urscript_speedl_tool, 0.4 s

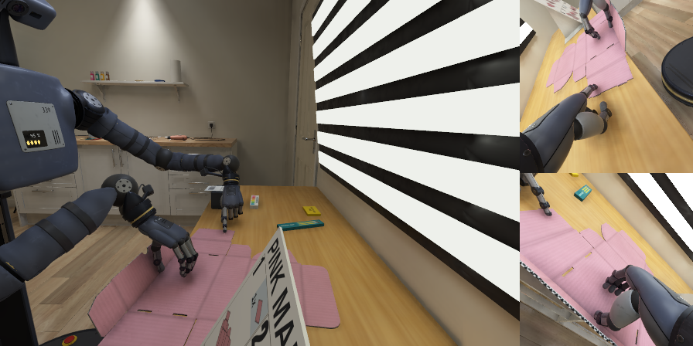R -203 354 527, 0 100 -4, 100 0 5, 44, tips 15 17 124, 21 77 125, 4 77 125, -12 77 122, -27 79 109. L -113 377 846, -1 99 11, -15 -11 98, 0, tips 33 -77 95, 27 -144 97, 5 -40 64, -10 -38 59, -22 -38 57. Base. Camera 376, 0 22 98, 100 -2 0

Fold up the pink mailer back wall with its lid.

speedl(in_tool([0.002, -0.010, -0.001, 0.00, 0.00, 0.00]), a=5) # right
rq_move(136) # right
set_thumb([0.000, 0.000, 0.000]) # right
set_index([0.000, 0.000, 0.000]) # right
set_middle([0.000, 0.000, 0.000]) # right
set_ring([0.000, 0.000, 0.000]) # right
set_little([0.000, 0.000, 0.000]) # right
speedl(in_tool([0.017, 0.004, 0.000, 0.00, 0.00, 0.00]), a=5) # left
rq_move(255) # left
set_thumb([0.000, 0.000, 0.000]) # left
set_index([0.000, 0.000, 0.000]) # left
set_middle([0.000, 0.000, 0.000]) # left
set_ring([0.000, 0.000, 0.000]) # left
set_little([0.000, 0.000, 0.000]) # left
set_base([0.000, 0.000, 0.000])
